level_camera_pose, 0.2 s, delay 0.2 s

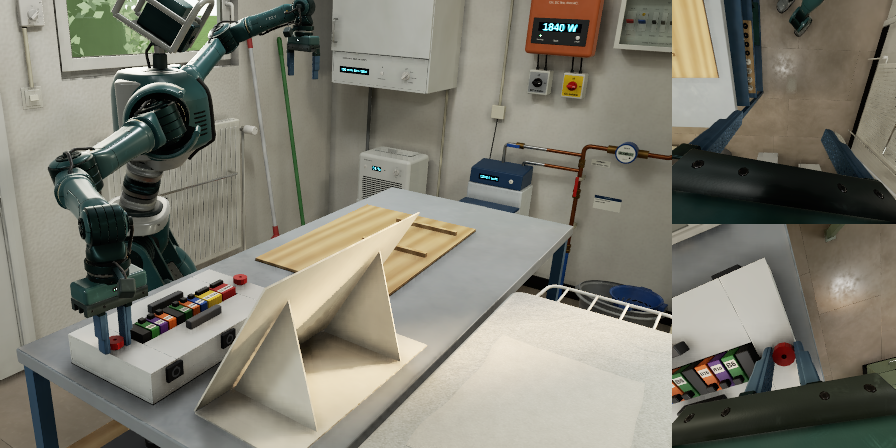R -352 551 917, 0 100 0, -64 0 -77, 28. L -102 231 2098, 0 100 0, -70 0 72, 110. Base. Camera 624, 1 34 94, 100 -4 0
R412638479500600500436500423028 L475558774500600500430500572110 B500500500

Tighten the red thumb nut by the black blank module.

R412638479499600499401499490012 L475558775
